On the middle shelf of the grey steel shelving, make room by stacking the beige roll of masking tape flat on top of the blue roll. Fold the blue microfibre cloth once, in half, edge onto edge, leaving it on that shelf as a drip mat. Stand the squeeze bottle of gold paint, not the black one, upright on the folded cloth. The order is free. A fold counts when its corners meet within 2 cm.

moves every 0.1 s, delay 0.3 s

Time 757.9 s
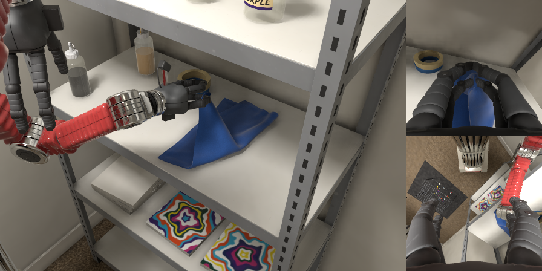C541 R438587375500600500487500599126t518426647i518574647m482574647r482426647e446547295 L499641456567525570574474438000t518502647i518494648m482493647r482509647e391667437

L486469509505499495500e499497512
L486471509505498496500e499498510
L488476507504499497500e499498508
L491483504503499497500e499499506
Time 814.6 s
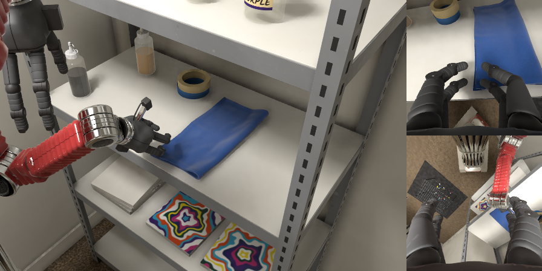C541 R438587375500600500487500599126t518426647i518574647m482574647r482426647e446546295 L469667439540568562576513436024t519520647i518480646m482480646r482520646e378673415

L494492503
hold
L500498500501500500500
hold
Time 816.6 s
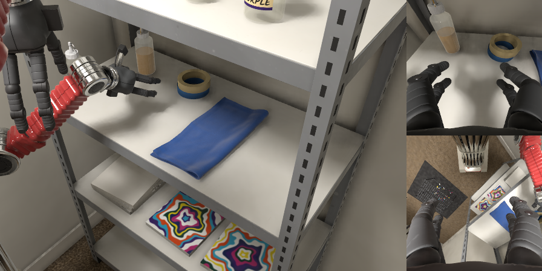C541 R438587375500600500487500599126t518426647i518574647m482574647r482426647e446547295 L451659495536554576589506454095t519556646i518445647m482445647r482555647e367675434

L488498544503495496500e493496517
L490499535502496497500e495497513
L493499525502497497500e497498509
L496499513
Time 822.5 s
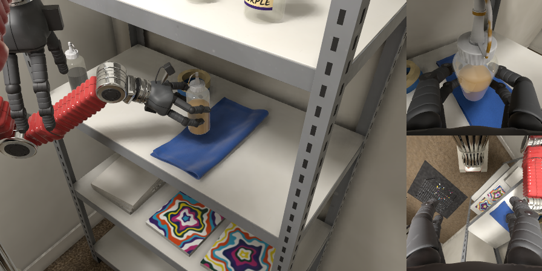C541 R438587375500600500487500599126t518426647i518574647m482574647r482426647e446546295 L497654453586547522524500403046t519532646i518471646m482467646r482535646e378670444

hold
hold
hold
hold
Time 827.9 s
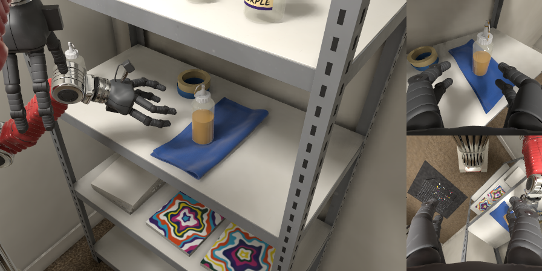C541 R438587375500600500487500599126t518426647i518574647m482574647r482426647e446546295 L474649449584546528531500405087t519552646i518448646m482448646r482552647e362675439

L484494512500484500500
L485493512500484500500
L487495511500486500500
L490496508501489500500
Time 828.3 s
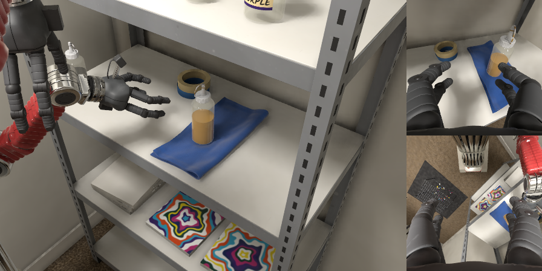C541 R438587375500600500487500599126t518426647i518574647m482574647r482426647e446546295 L466647456573547550556500417087t519552646i518448646m482448646r482552647e364676431

L494497505501493500500
hold
L499499500
hold
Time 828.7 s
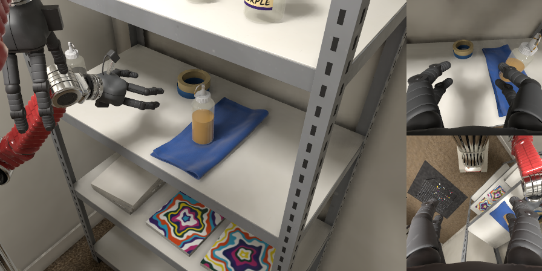C541 R438587375500600500487500599126t518426647i518574647m482574647r482426647e446546295 L460645461562547564572500430087t519552646i518448646m482448646r482552647e367676426

hold
hold
hold
hold
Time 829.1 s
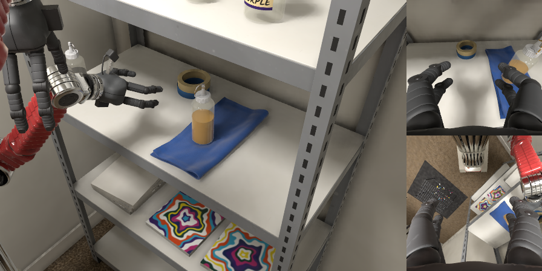C541 R438587375500600500487500599126t518426647i518574647m482574647r482426647e446546295 L459645462560546565574500432087t519552646i518448646m482448646r482552647e367676425

hold
hold
hold
hold
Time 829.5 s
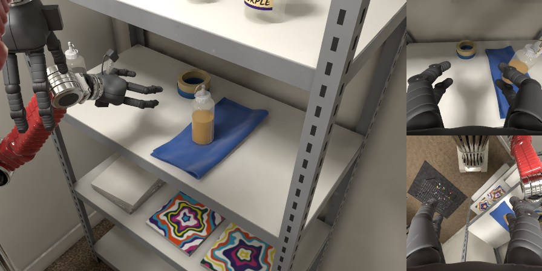C541 R438587375500600500487500599126t518426647i518574647m482574647r482426647e446546295 L459645462560546565574500432087t519552646i518448646m482448646r482552647e367676425

done
